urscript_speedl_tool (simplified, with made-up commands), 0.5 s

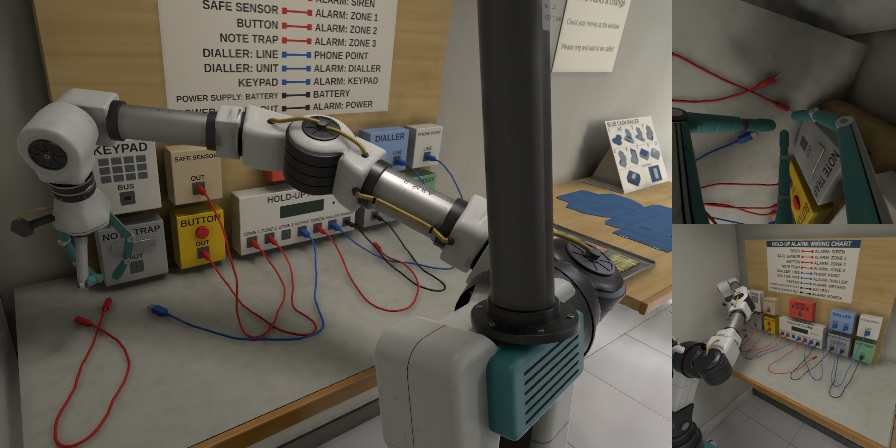R -395 427 718, -8 94 33, -22 -34 91, 26, tips 0 -19 167, 17 10 199, -17 10 200. Base. Camera 495, 2 39 92, 100 -5 0

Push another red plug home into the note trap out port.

speedl(in_tool([0.008, -0.026, 0.084, 0.00, 0.00, 0.01]), a=5)
rq_move(217)
set_thumb([0.000, 0.000, 0.000])
set_index([0.000, 0.000, 0.000])
set_middle([0.000, 0.000, 0.000])
set_base([0.000, 0.000, 0.000])
